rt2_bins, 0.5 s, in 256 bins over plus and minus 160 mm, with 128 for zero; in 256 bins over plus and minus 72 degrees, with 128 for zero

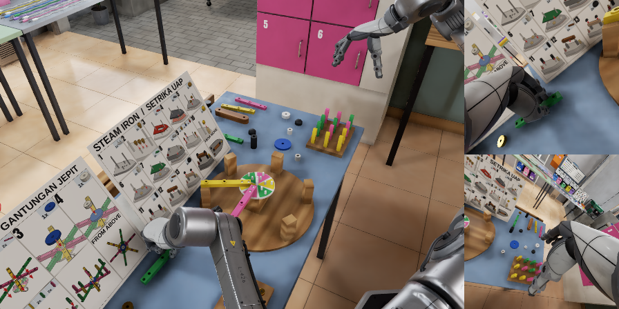R 511 -120 328, 0 0 -100, 100 0 0, 104, tips 9 -10 133, 25 112 135, 7 113 135, -11 113 131. L 635 499 30, 5 0 -100, -99 -13 -5, 10, tips 16 -34 134, 26 -61 135, 8 -60 135, -11 -43 65. Base. Camera 146 769 804, 52 -55 -66, -74 -67 -2

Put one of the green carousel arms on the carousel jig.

0 128 128 128 128 128 128 0 128 128 128 128 128 128 128 128 128 128 128 128 124 127 181 128 128 128 254 128 129 128 128 128 128 128 129 127 128 127 125 128 128 128
